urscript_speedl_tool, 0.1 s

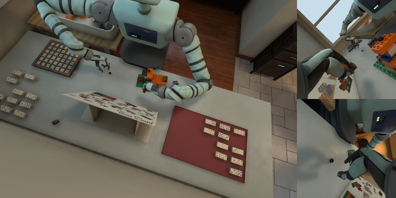R -224 792 529, 23 87 -44, 93 -7 35, 19, tips 13 17 105, 13 61 105, 5 36 63. L 30 728 363, -37 90 22, 86 42 -28, 4, tips 15 -27 104, 15 -50 105, 6 -38 53. Base. Camera 1597, 6 92 39, 100 -6 0

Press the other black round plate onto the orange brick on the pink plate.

speedl(in_tool([0.011, 0.038, 0.015, -0.18, -0.32, -0.45]), a=5) # right
rq_move(198) # right
set_thumb([0.000, 0.000, 0.000]) # right
set_index([0.000, 0.000, 0.000]) # right
set_middle([0.000, 0.000, 0.000]) # right
speedl(in_tool([0.000, 0.000, 0.000, 0.00, 0.00, 0.00]), a=5) # left
rq_move(255) # left
set_thumb([0.000, 0.000, 0.000]) # left
set_index([0.000, 0.000, 0.000]) # left
set_middle([0.000, 0.000, 0.000]) # left
set_base([0.000, 0.000, 0.00])
